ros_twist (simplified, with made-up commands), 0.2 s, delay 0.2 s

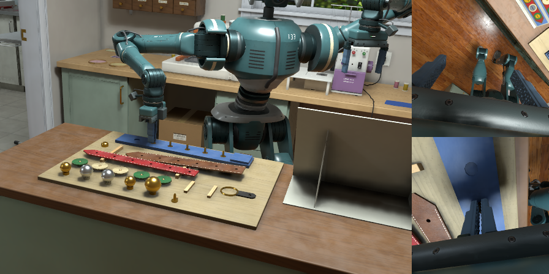R 198 -435 38, 0 0 -100, -85 53 0, 5. L 364 204 322, 0 0 -100, 0 -100 0, 110. Base. Camera 1588 -613 581, -90 24 -35, 23 97 6

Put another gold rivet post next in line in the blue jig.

right_twist: {linear: {x: 0.000, y: 0.000, z: 0.000}, angular: {x: 0.00, y: 0.00, z: 0.00}}
right_gripper: {position: 0.022}
left_twist: {linear: {x: 0.000, y: 0.000, z: 0.000}, angular: {x: 0.00, y: 0.00, z: 0.00}}
left_gripper: {position: 0.110}
cmd_vel: {linear: {x: 0.000, y: 0.000}, angular: {z: 0.00}}
